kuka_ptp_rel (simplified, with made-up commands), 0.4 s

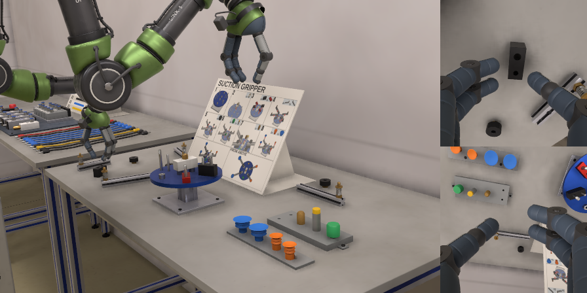R joints 10 4 132 -38 -111 -137, 426 -346 347, 0 0 -100, -26 96 0, 30, tips 0 -24 146, 12 23 147, -12 23 147. L joints 2 -16 102 -35 -106 -64, 317 290 68, 0 0 -100, -53 85 0, 29, tips 0 23 145, 12 -23 147, -12 -23 147. Torso joints 833. Base. Camera -269 -1278 490, 53 81 -25, 83 -56 -5

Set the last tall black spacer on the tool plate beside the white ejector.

R: PTP_REL {A1 0.04, A2 -0.03, A3 0.05, A4 0.03, A5 0.00, A6 -0.03}
R: GRIP(29.9)
L: PTP_REL {A1 -0.04, A2 0.00, A3 -0.48, A4 0.08, A5 0.38, A6 0.33}
